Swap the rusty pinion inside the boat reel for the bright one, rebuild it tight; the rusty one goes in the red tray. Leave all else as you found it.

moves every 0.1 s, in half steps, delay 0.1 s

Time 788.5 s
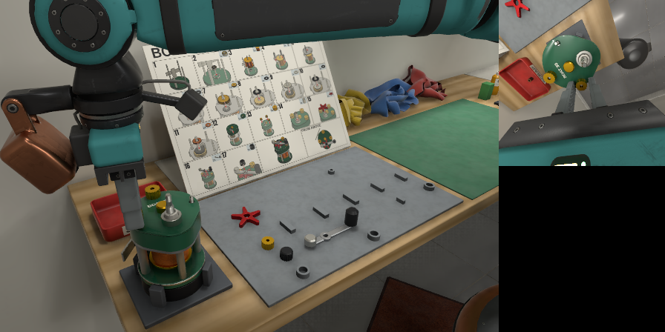C529 R464573346500600501540501408025

R502500501500358500500
R501500501500358500500
R501500502500360500500
R503500501500360500500
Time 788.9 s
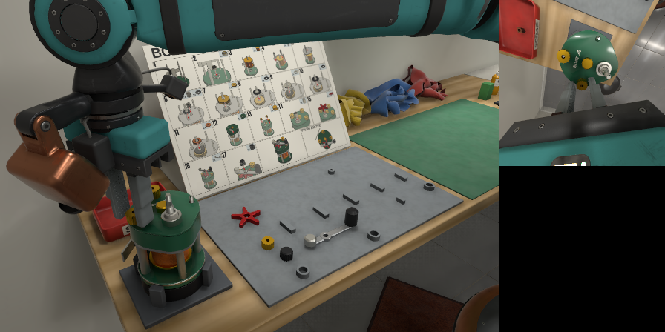C529 R463573346500600501597500475025

R502500502500360500500
R504500502500360500500
R503500503500360500500
R504500502500360500500
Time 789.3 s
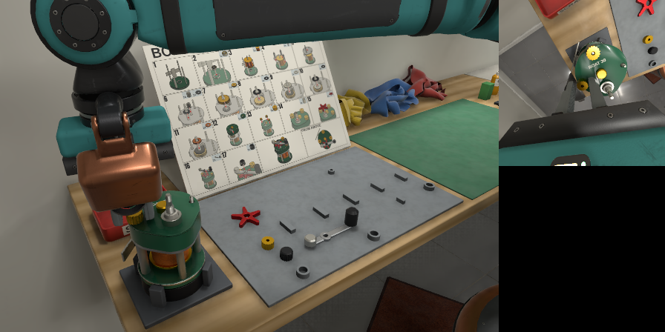C529 R463573346499600501590500543025

R503500502500382500500
R503500500500424500500
hold
R503500501
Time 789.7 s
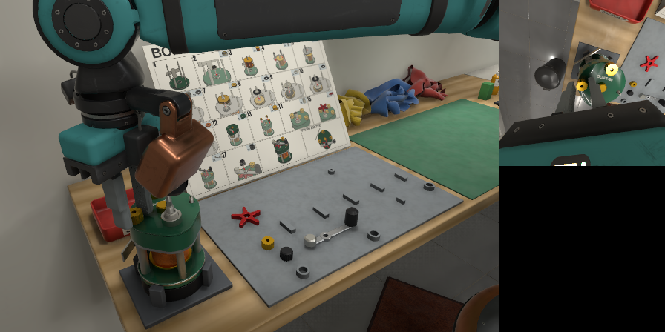C529 R463573346499600500543501590025

hold
hold
R503500501500500500489
hold
